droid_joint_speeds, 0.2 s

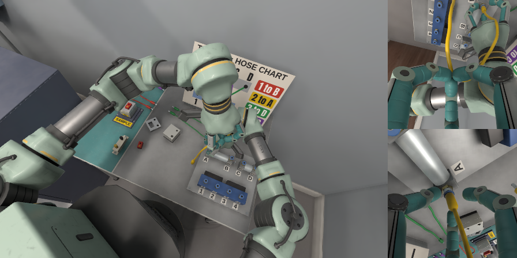R joints 81 8 -88 63 -112 101 63, 542 21 79, -21 22 -95, -72 62 30, 35, tips 0 -27 146, 21 13 146, -21 13 146. L joints 88 14 -55 99 -140 132 99, 481 -23 319, 11 -32 -94, 45 86 -24, 2, tips 0 9 134, 8 -5 134, -7 -6 134. Torso joints 381. Base. Camera 244 -64 765, 40 25 -88, 66 -75 9

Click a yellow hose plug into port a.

[0.06, 0.01, -0.01, -0.11, 0.04, 0.06, -0.14, 0.74, 0.000, 0.000, 0.000, 0.000, 0.000, 0.000, 0.000, 0.000, 0.000, 0.00, 0.00, 0.00, 0.00, 0.00, 0.00, 0.00, 1.00, 0.000, 0.000, 0.000, 0.000, 0.000, 0.000, 0.000, 0.000, 0.000, 0.000, 0.000, 0.000, 0.00]
